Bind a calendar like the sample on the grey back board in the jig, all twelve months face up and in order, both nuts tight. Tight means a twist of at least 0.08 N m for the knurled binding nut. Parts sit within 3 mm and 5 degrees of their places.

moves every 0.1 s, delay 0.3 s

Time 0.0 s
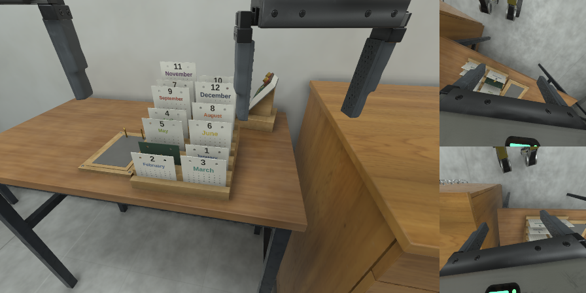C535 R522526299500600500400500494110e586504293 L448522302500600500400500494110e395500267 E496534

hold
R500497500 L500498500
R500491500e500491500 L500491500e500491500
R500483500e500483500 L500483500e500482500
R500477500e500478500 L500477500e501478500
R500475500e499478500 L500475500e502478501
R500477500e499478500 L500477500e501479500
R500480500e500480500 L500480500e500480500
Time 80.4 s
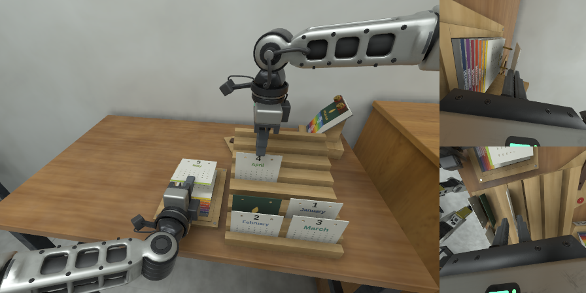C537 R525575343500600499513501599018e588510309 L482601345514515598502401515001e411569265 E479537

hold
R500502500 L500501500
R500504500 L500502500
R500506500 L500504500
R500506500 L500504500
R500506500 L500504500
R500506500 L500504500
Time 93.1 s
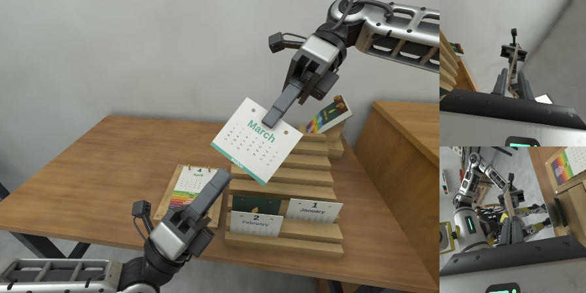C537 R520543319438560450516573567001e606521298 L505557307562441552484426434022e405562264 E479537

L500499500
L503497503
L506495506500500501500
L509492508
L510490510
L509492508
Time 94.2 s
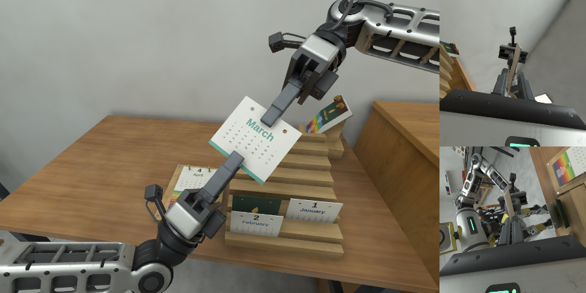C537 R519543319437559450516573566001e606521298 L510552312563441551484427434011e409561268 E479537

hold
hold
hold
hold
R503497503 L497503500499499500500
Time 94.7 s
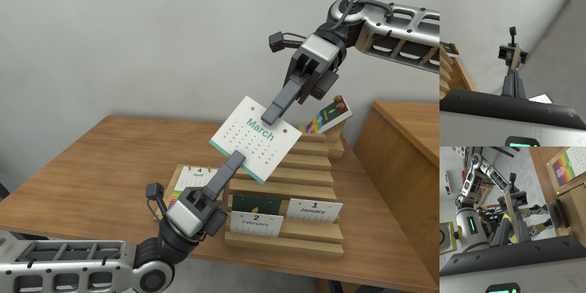C537 R519543319437559450516573566018e606521298 L510552312563441551484427434001e409561268 E479537

R507494506500499499500 L494508501497498500500e497501498
R510498505503498497500 L488518509492495500500e496505495
R510508502508497493500 L483526519486491500500e494510491
R506523495513494489500 L479534527482487500500e494512490
R499537489516492486500 L479535531480486500500
R497544486518492484500 L478536533478485501500
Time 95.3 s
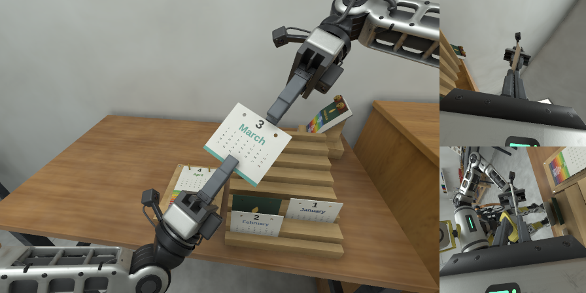C537 R523542321440563450517570569018e606521298 L506557315560446559488421440001e408561267 E479537

R497546485519492483500 L477537533478485501500
R496545486519491483500e490492508 L478537531478486500500e503505499
R496544487519491483500e485490511 L478537531478486500500e506501503
R497543488518492484500e481490514 L479538530478485500500
R497542490517492485500 L480537528479486500500
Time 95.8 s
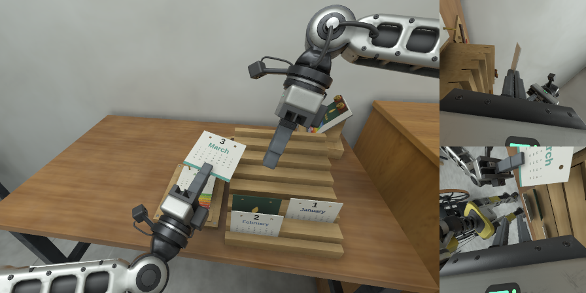C537 R522564315469590469521538590018e605519300 L494577332540476589500404474001e407568262 E479537

R498537497514494488500 L484534522483489501500
R499530504510496492500 L487529516487492501500
R501521507505498496500 L493520509493495500500
R502512507 L498511503
R501505505 L500505500499500500500
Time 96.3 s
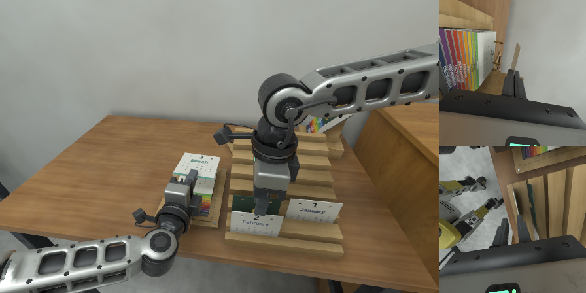C537 R521586311498600496514504599018e593515308 L484597347517511598503401510001e411569265 E479537

hold
hold
hold
R500501500
R500503500 L500501500
R500505500 L500502500501499500500
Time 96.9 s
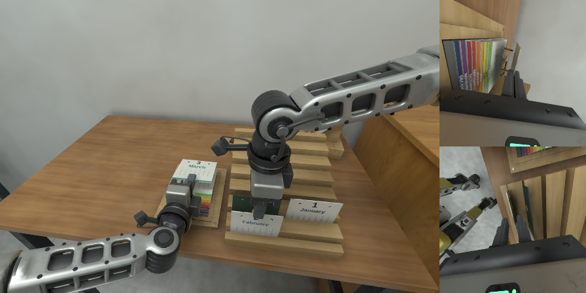C537 R521591313500600499513501599018e590517310 L483602348514515598502401515001e413570265 E479537

R500506500 L501502500
R500506500 L501503500
R500506500 L500503500
R500506499 L500503499
R500505499 L500503500
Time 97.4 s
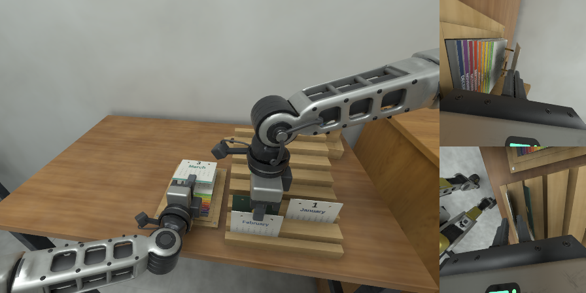C537 R521593313500600499512501599018e590517311 L483602348513514598502401514001e413571265 E479537

R500505500 L500503500
R500505500 L500503500
R500506500 L500503500499500500500
R500506500 L500504501496500501500
R500505500e498499501 L500504501494500501500
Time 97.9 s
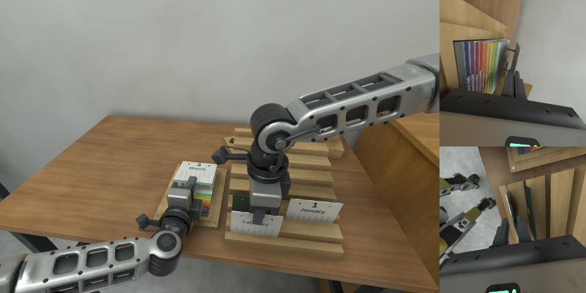C537 R521597313500600499513501599018e590519311 L483604348513514598502401514001e414572265 E479537

R500505500e497499501 L500505501494500501500
R500503500 L501503500496500500500
hold
R500500500 L500500500
hold
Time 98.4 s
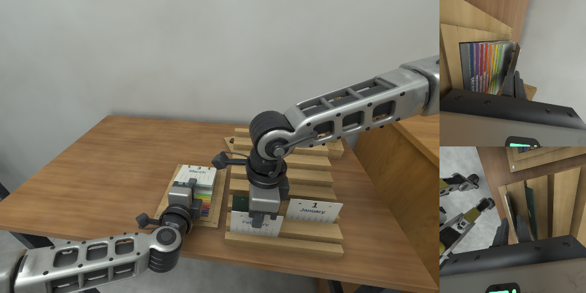C537 R521600313500600499513501599018e589519312 L483607349513522597504403522001e414570266 E479537

hold
hold
R500500500500500500482 L500500500500500500514
L500500500500500500508
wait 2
R500498500 L500500499
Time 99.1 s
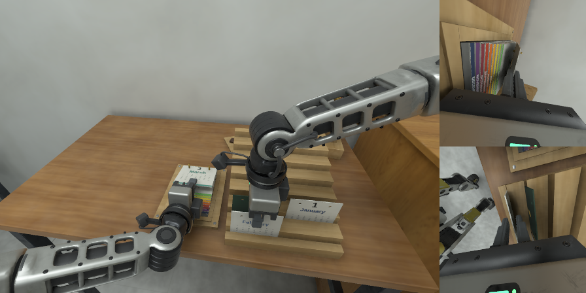C537 R521600313500600499513501599001e589519312 L483607348513523596503403523014e414570266 E479537

R500493500 L500500496
R500486500 L499498492
R500476501 L498495487501501500500e492491501
R499468499499500501500 L498487483505503500500e489486501
R499464495498501502500 L502474483510506500500
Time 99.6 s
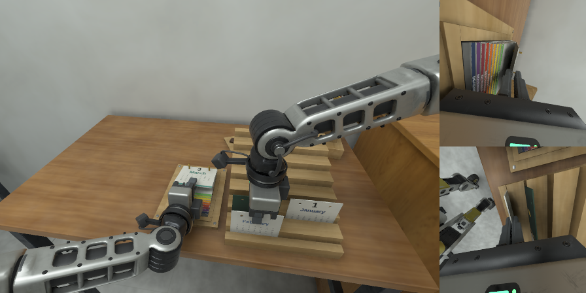C537 R521598313500600499513501599001e589519312 L483607348513523596503403523007e414570265 E479537

R498464494494503505500 L507465483515509500500
R498466498489505509500 L513463481518511499500
R499469503486506512500 L517464478520513499515
R499470506484507514500 L518466475521513499500
R499470506483507514500 L519466474521513499500
